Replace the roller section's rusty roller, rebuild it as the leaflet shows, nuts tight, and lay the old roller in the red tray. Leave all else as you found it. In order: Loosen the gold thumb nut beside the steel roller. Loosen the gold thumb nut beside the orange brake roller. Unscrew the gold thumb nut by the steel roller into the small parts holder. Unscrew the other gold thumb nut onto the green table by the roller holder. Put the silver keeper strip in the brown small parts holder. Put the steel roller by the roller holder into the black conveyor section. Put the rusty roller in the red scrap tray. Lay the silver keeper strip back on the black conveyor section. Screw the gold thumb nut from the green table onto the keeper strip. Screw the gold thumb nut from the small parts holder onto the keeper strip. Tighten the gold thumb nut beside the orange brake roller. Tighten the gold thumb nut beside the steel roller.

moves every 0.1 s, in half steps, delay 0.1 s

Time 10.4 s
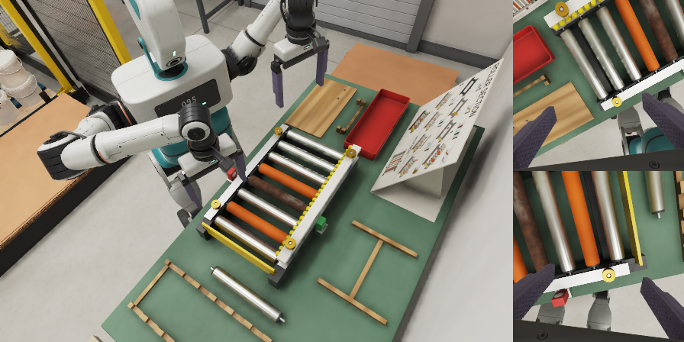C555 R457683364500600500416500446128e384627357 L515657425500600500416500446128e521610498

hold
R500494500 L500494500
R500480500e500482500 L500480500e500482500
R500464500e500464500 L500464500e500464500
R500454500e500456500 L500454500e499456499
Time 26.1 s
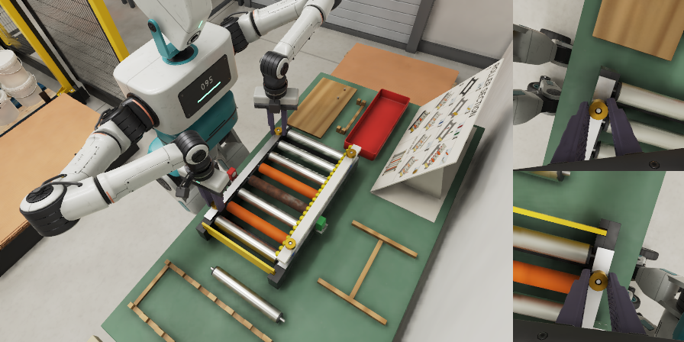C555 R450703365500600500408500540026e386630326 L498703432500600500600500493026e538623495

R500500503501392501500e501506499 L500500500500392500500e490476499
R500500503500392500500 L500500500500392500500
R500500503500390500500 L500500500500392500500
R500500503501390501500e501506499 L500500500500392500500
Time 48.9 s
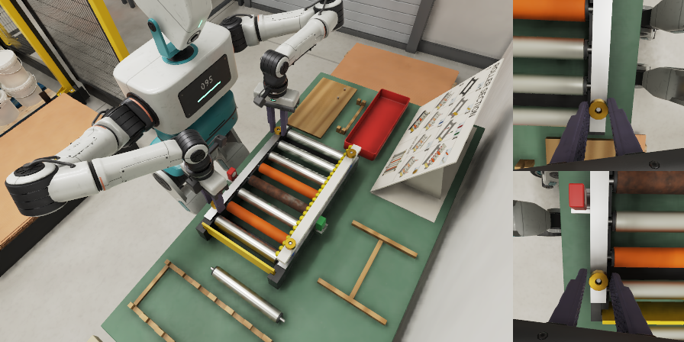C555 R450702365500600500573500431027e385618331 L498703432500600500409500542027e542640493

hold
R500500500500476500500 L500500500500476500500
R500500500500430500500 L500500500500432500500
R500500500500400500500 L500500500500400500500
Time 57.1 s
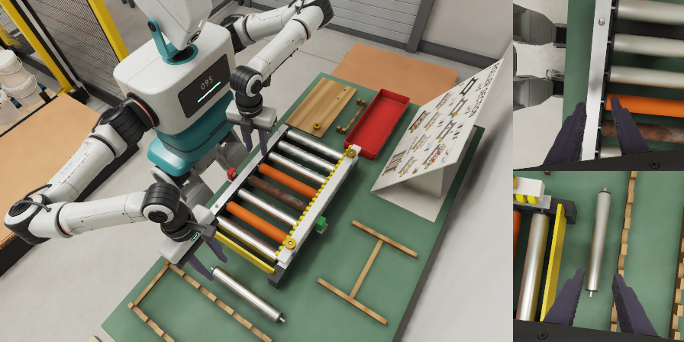C555 R456693315521597485442500419042e369641327 L479693404500600501591500459036e527618463

L474538475497528500500e485516466
L487560488499512501500
L496558496499504501500
L499540499
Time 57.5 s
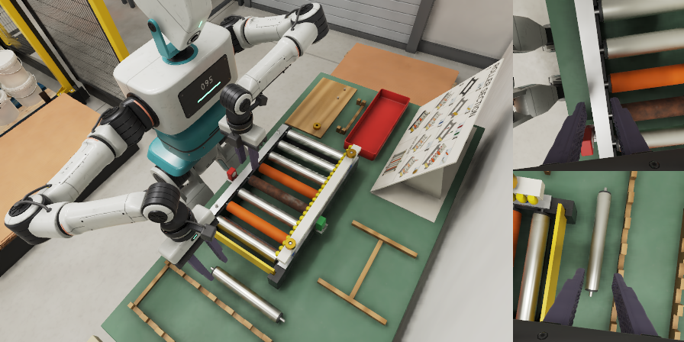C555 R456693315521597485442500419042e368641327 L474702399500600501582500442036e523623454

L500520500
hold
hold
L500500500
L500500500500500500463
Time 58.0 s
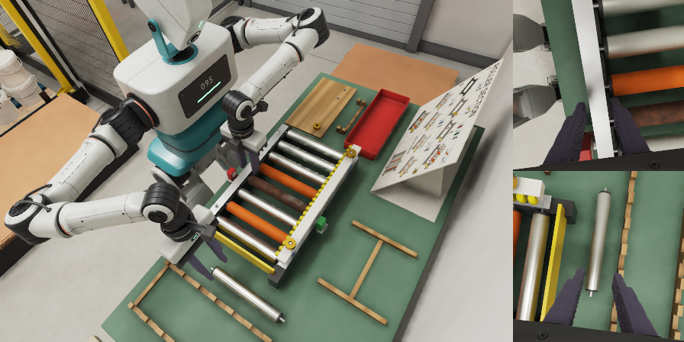C555 R456693315521597485442500419042e368641327 L474706399500600500582500442036e524625453

hold
hold
hold
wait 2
R501504499 L500498500
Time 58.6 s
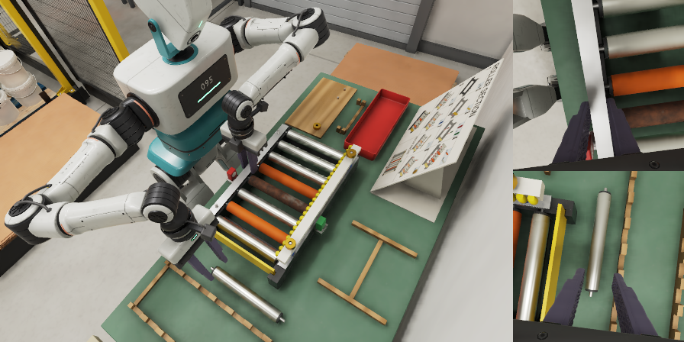C555 R456693315521597485442500419042e368641327 L474706399500600500582500442024e524625453

R511526494e504496498 L500482500
R525552488 L500462500
R534568485 L500446500
R535578484 L506440506
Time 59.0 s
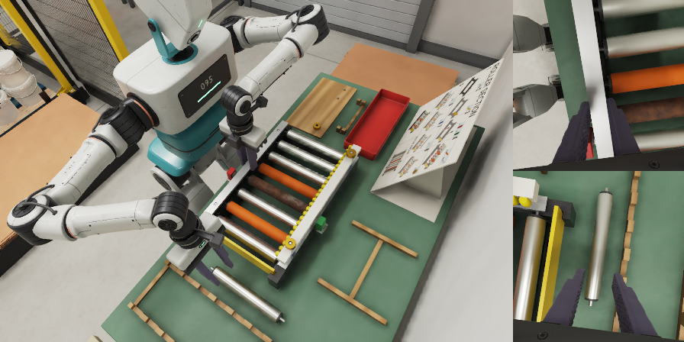C555 R460700313520597485442500419042e370641327 L474700399500600500582500442024e524623454

R528570485 L525454535
R518560490 L547472567
R514548494 L558488584
R510540496 L563496588
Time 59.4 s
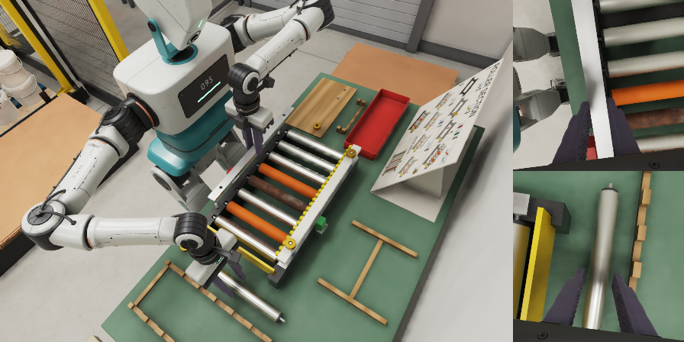C555 R465715311520597485442500419042e376644325 L481692409500600499581500442024e528619464

R504524496 L563500588e535508603
L563500588e526510606
L561500589e519516610
L563500588
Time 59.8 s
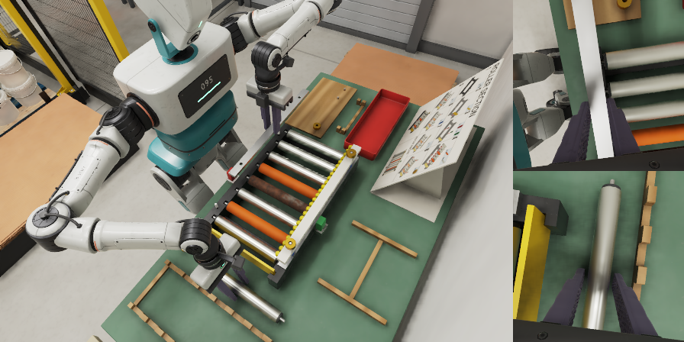C555 R466720310521597485442500419042e378645324 L495692428500600499581500442024e537622488

L563500588
L563500588
L563498588
L563498588
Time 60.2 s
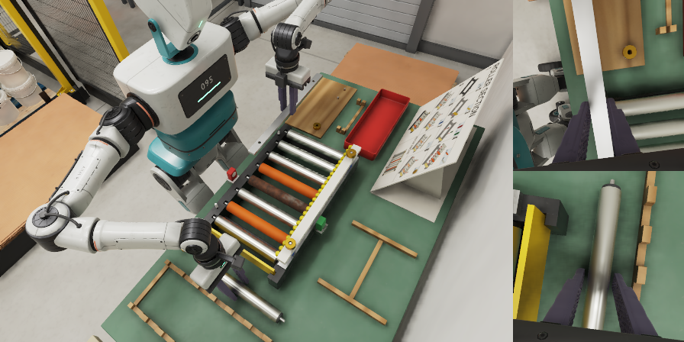C555 R466720310521597485442500419042e378645324 L509692447499600499581500442024e538629514

L563500588e463536605
L563500588
L563500588
L564500589
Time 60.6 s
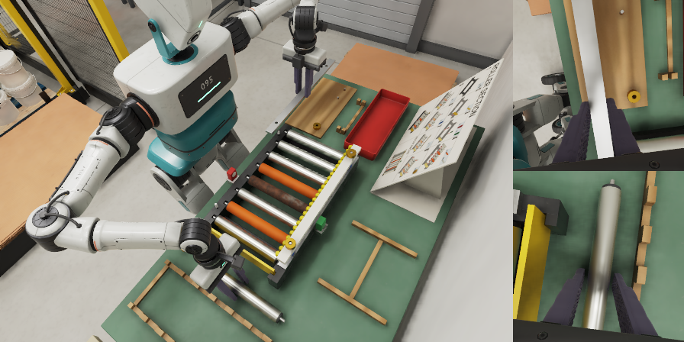C555 R466720310521597485442500419042e378645324 L522692467499600499581500442024e530638538

L564500589
L561506586
L553530572
L539558554
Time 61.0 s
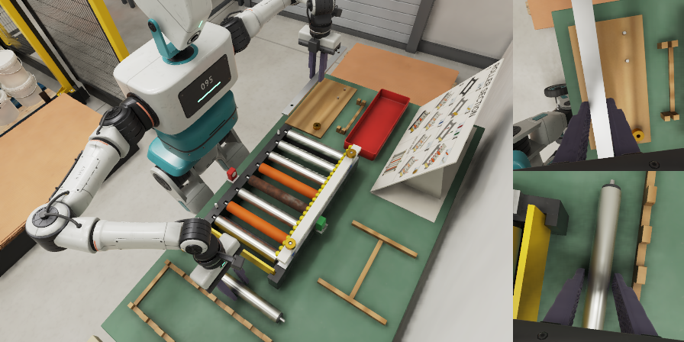C555 R466719310521597485442500419042e378645324 L536693486499600499581500442024e518648554

L523576531
L509582511
L503574503
L501558499
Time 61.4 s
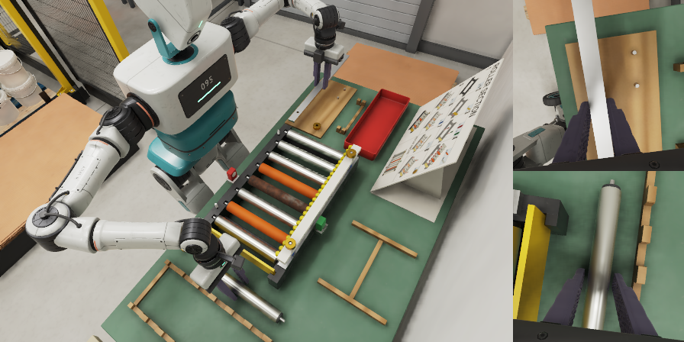C555 R466720310521597485442500419042e378645324 L540710491499600500582501442024e511652560

L500542500
L500528500
L500514500
hold
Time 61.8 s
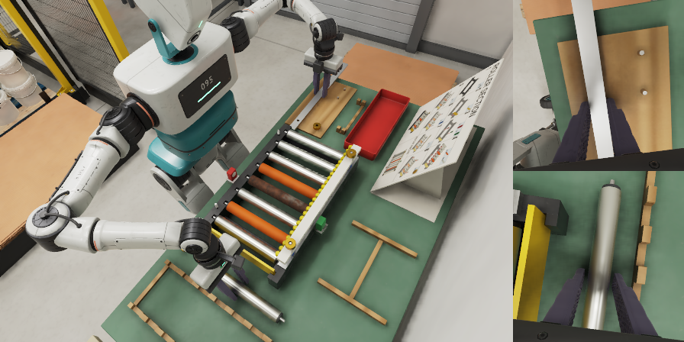C555 R466720310521597485442500419042e378645324 L540719491500600500582500442024e510653560

hold
R500500500500500500460 L500502500500500500519
R500500500500500500460
R500500500500500500460
hold
R500500500500500500469
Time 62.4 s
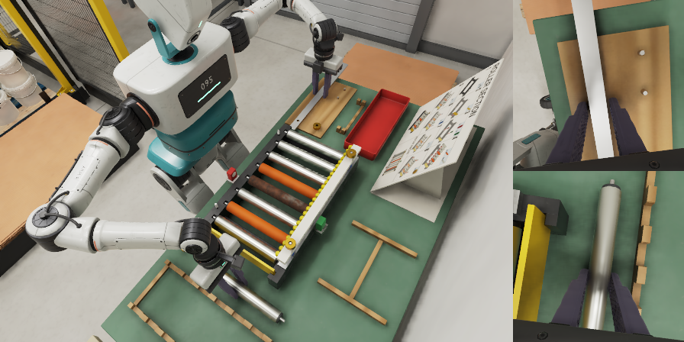C555 R466720310521597485442500419031e378645324 L540719491500600500582500442042e510653560

hold
R500484500 L500484500
R500456500e494480503 L500456500
R499424504 L499428499
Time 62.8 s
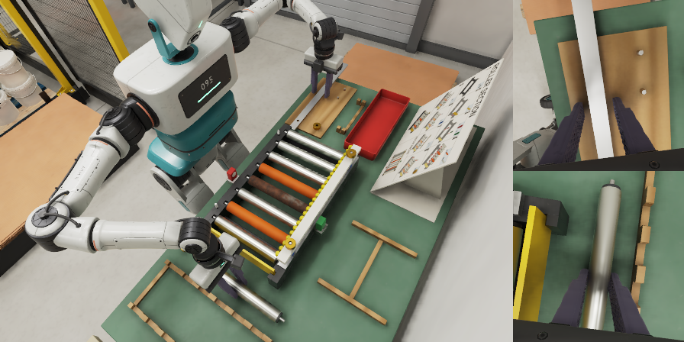C555 R466717310520597485442500419031e378645324 L540716491500600500582500442043e510653560

R492402511 L498410496500502500500
R478402523 L490408479500508500500
R464412540 L479422452500518497500
R452424553 L472448428500528497500e551464449
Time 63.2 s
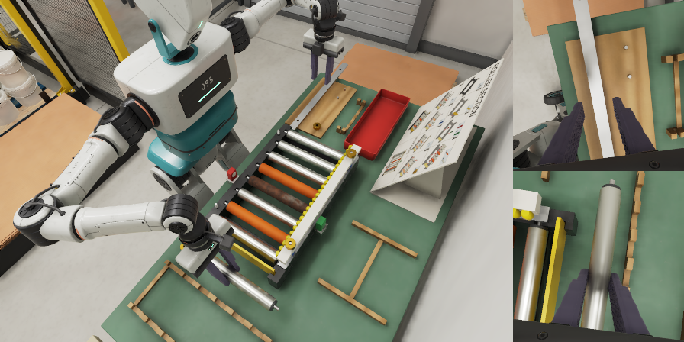C555 R463697314521597485442500419030e375640326 L538697488501600499579499438043e514651558

R443434562 L464476413500534497500e555456442
R446446559 L461492407498538496500
R454458548 L460500403497538497500
R470472532 L458502402497538497500
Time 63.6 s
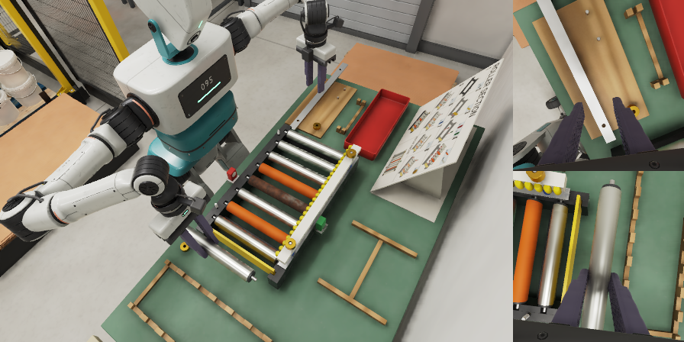C555 R451684326521597484442499419030e366639329 L531692469504600499560497420043e526642545

L458502402497538497500
R497498503 L460502400497538497500
L461502402498538496500e532466397
L460502403498538496500e522468393
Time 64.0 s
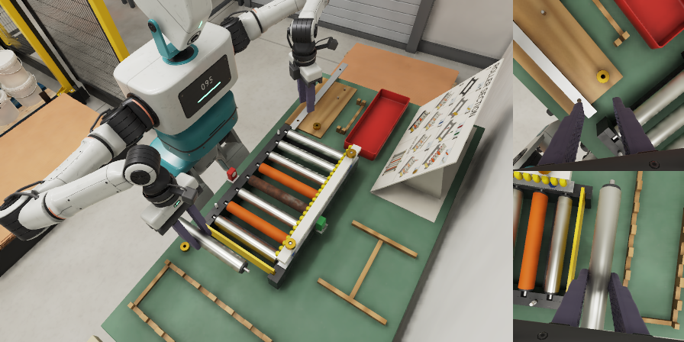C555 R448681329520597485442500419030e364640329 L522692447506600497534495406043e536634524

L458500402498540496500e515476392
L460500400498540496500e508482394
L461500402498538496500e499486394
L460502400498538496500e491490394
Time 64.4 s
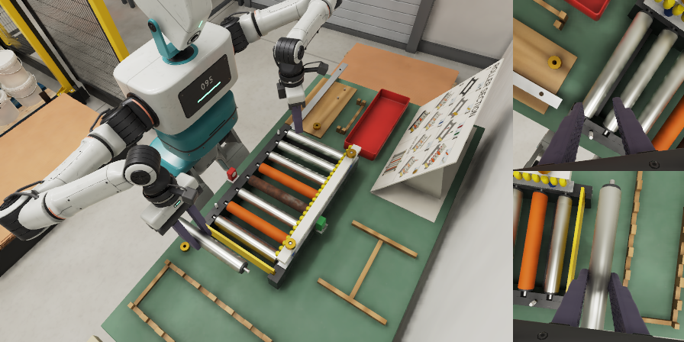C555 R448681329520597485442500419030e364640329 L513692425509600496504495400043e539628499

L460502400497538494500e482492397
L461500402498538493500
L461500402500538494500
L460500403500538494500
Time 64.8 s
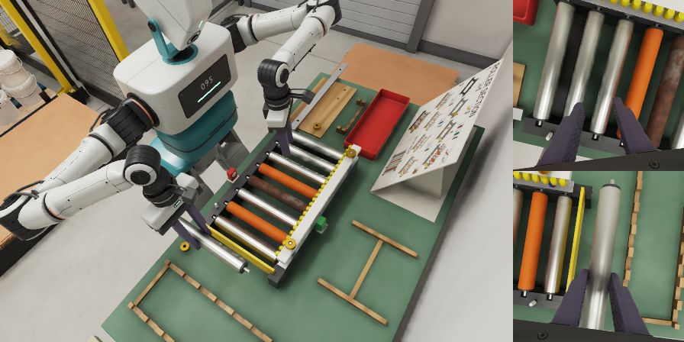C555 R448681329520597485442500419030e364640329 L504693404511599493475496403043e536626475

L461500402500538494500
L464508405500536494500
L470524413498534493500
L483546434498524496500
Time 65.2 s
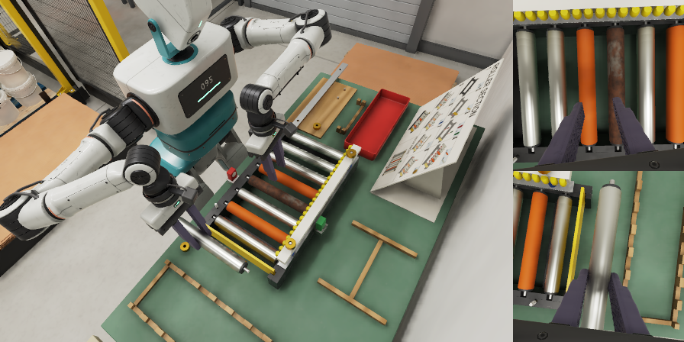C555 R448681329520597485442500419030e364640329 L495694382513599492449500414043e526627455

L501566465499510499500
L510568487
R501498501 L510554496
L506534497
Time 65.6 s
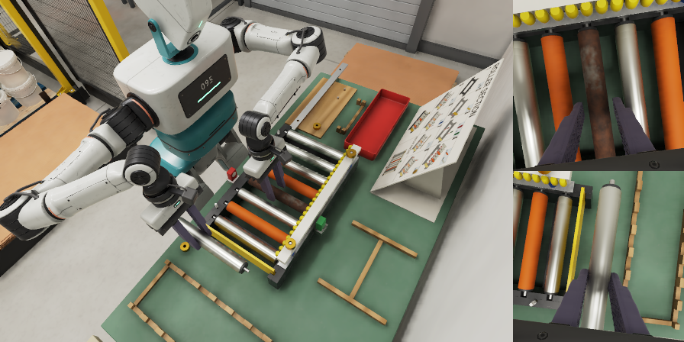C555 R448681329520597485442500419030e364640329 L494707375514599491442500418043e522634447

L504514498499500499500
hold
hold
L500500500500500500460
L500500500500500500460
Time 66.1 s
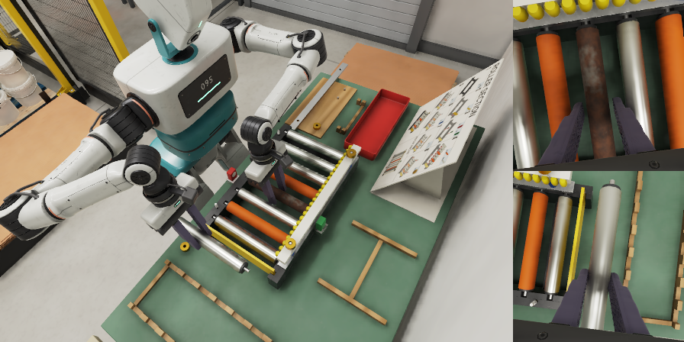C555 R448681329520597485442500419030e364640329 L495710375515598490442500418043e523636447

L500500500500500500460
L500500500500500500460
L500500500500500500490
L500500500500500500490
L499492501504500507490
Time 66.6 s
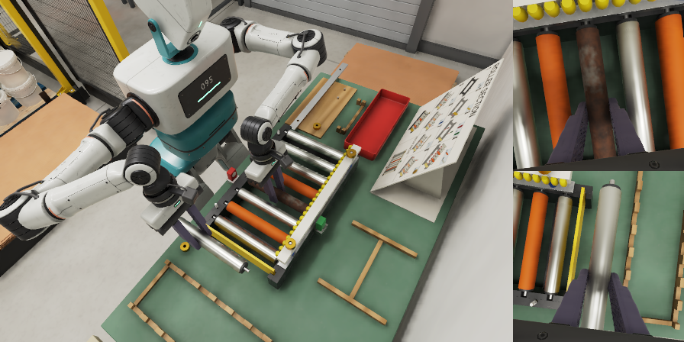C555 R448681329520597485442500419030e364640329 L495710375515598490442500418030e523636447

L499478501512500517500
L493474507513500518500
L483480512
L478476515
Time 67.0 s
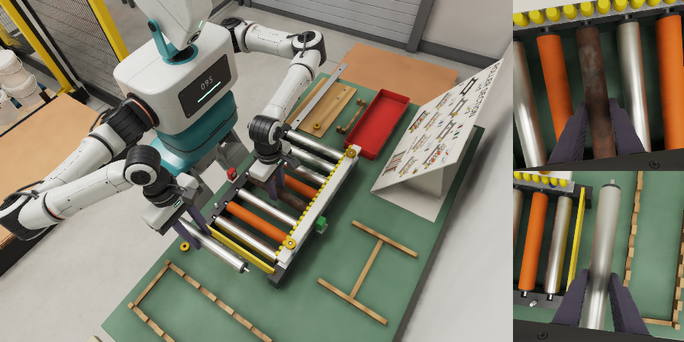C555 R449681329520597485442500419030e364640329 L494707376505600497442500418030e522637446

L478458515
L483434515497500497500e495458509
L492410509493500490500e489438514
R509498514 L509406514491494489500
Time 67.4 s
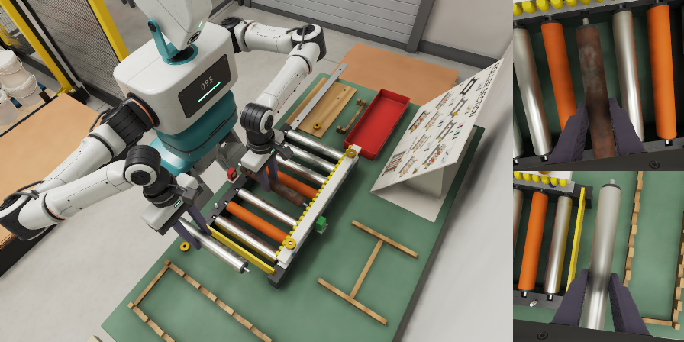C555 R449681329520597485442500419030e364640329 L490698379506600496442500418030e522631448

R525500538 L532418528493482490500
R544502558 L553444543496472496500
R555502575e563458489 L570474554500464500500
R560502585e576452493 L579494559501460501500
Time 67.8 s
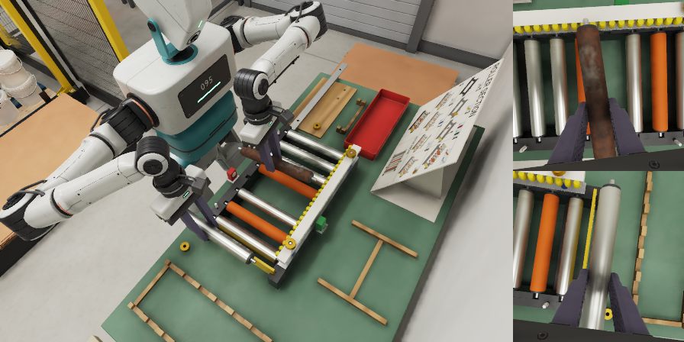C555 R454682337520597485442499419030e370636328 L496680385513599492453499412030e524621456

R561502586e586454497 L582498562502458504500
R561502586e591454504 L583498566502456504500
R561502586e595458511 L583498566501456501500
R561502586e597462518 L583498566503458500500
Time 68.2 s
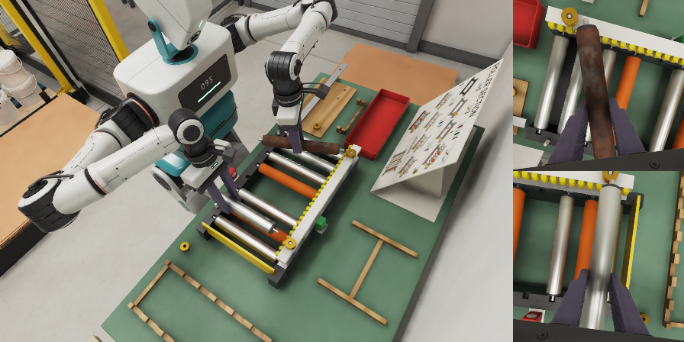C555 R467683356520597484442499419030e390625327 L514680398512599497484499401030e532621471

R561502586e598464528 L585496565503458500500
R558510581503498500500e597476532 L585498565503456500500
R554528577506498503500e591490532 L583498563501456499500
R541550553507500507500 L583498563501456499500
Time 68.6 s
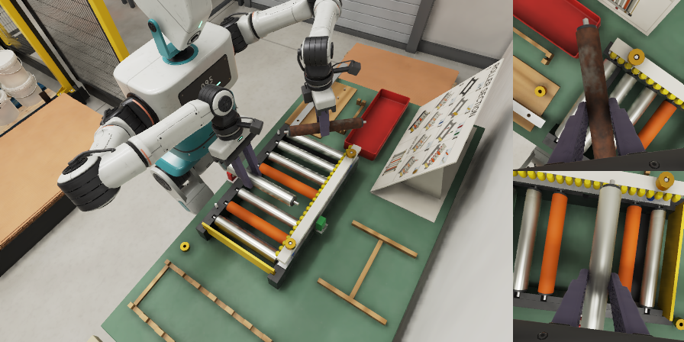C555 R481684374519597485442499419030e413618333 L533680413512599502517500402030e537623485

R523572519510500513500 L583496563501456499500
R514574497510500510500 L582496565503458497500
R514556488504500504500 L583498563503458497500
R513530490 L582498565503458497500
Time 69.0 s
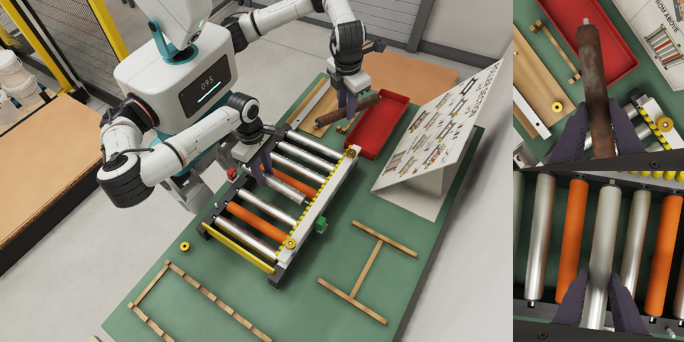C555 R487698381511599492442500419030e425623335 L552679427511599507549501413030e538625496

R506510494 L579500562503460494500e499500527
L576510556503464494500
L575528549501468496500
L569554538501476496500
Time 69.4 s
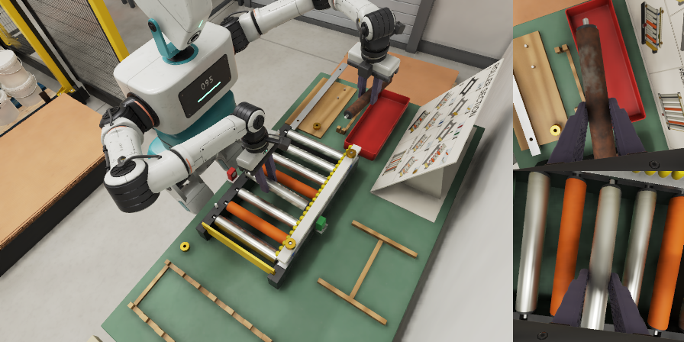C555 R489703380511599492442500419030e427626335 L570680441510599512573501432030e539626503

L557576524501486496500
L541580515501494499500
L530568506
L517544502
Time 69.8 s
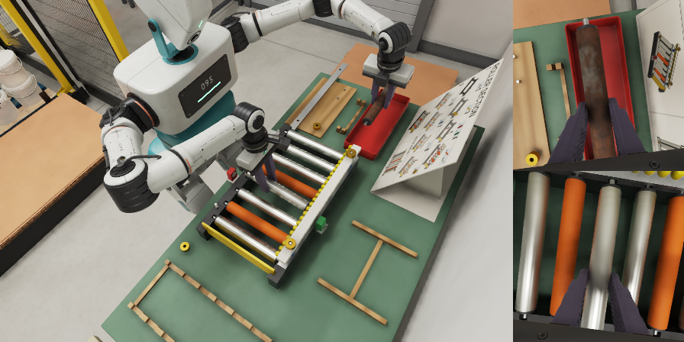C555 R489703380511599492442500419030e426626335 L583696447510598515582501442030e541634504

L506518500
hold
hold
hold
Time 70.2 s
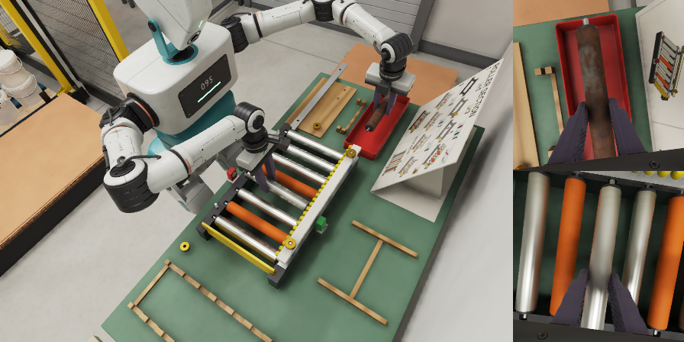C555 R489703380511599492442500419030e426626335 L585702448510598514582500442030e541636503

hold
hold
L497496500
hold
L500496500
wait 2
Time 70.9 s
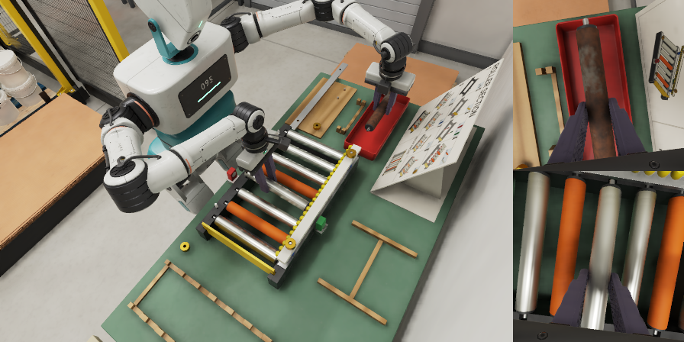C555 R489703380511599492442500419030e426626335 L585701448510598514582500442030e541636503

R501506499 L497528500
R503512500 L496556499
R504514498 L497566500
R506512497 L497560500e503518500
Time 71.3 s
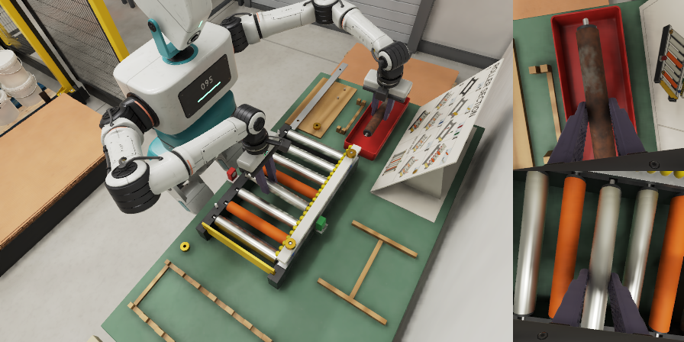C555 R489704379511599492442500419031e427627335 L585710448510598515582500442030e542639504

R507506496 L497546500
R508502494 L499528499
R506508494497498494500 L500512500
R503516497493498487500e497498500 L500502500
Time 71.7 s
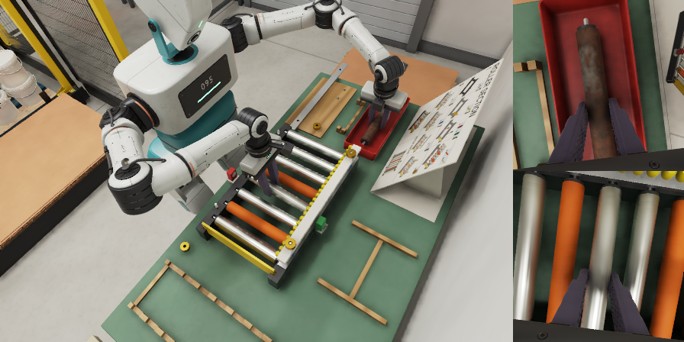C555 R491706378512599491442500419030e428628335 L584719448510598515582500442030e542642503

R500518500491500486500e499496501
R501516501493500490500e501498501
hold
R499502501499498499500
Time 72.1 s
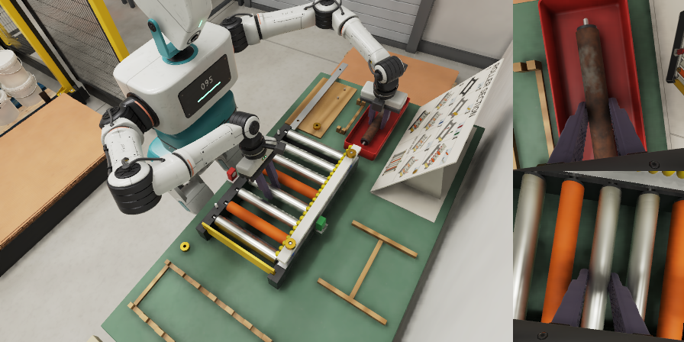C555 R491710378521597485442500419031e427627335 L584719448510598514582500442030e542643504

hold
hold
R500502500500500500512 L500500500500500500513
hold
hold
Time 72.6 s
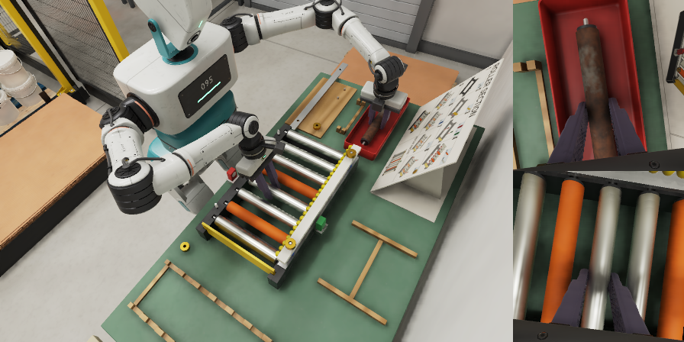C555 R491710378521597485442500419030e427627335 L584719448510598514582500442030e542643504

hold
R499496501 L500496500
R496472504 L500472500
R490446507 L499442501
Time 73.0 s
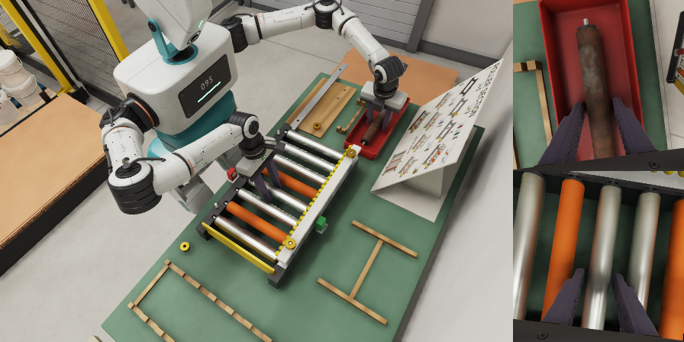C555 R491710378521597485442500419043e427627335 L584719448510598514582500442043e542642504

R482424507 L493420507
R472416503501498501500 L482414516499500501500
R450434486503496506500 L460438539497500503500
R429460465503492508500e420492476 L439470561496500504500
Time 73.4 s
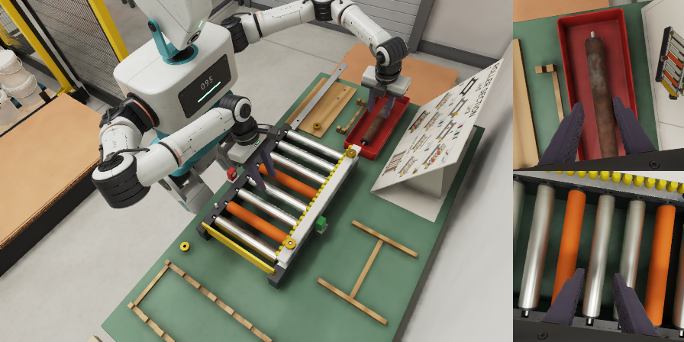C555 R487695379521597486442500418043e422621335 L582703449510599514581500442043e541637507

R418484452503490508500e406508471 L429492571494500506500
R415498447504490510500 L425498572493500507500
R415504444505490513500 L425502572493500507500
R415504444503490511500 L425502572494498506500
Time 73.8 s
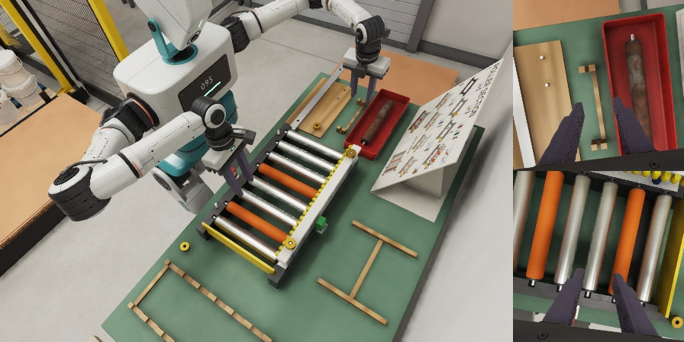C555 R470689370516598490448500414043e402623329 L568698464507599509581499442043e536638527

R412504444503490511500 L427502574494498506500
R412504444503490511500 L424502574495500509500
R415504444503490511500 L424502574495500509500
R415504444506492511500 L431506569494500506500
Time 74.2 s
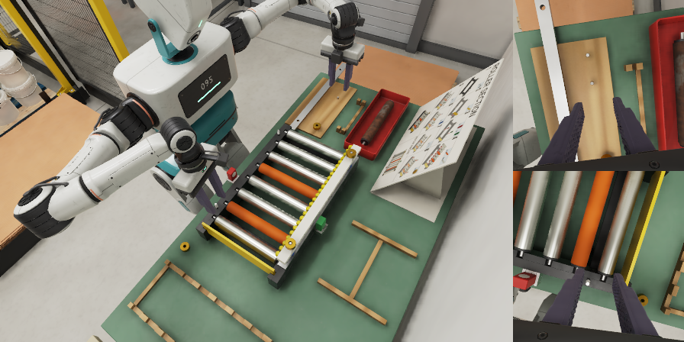C555 R451690358510599494455499410043e379633326 L551699480504600503582499442043e524645547

R412504444506490511500 L447524549497500506500
R415504444503490511500 L470536529499500504500
R432504452502492510500 L488528513
R448504464503494508500
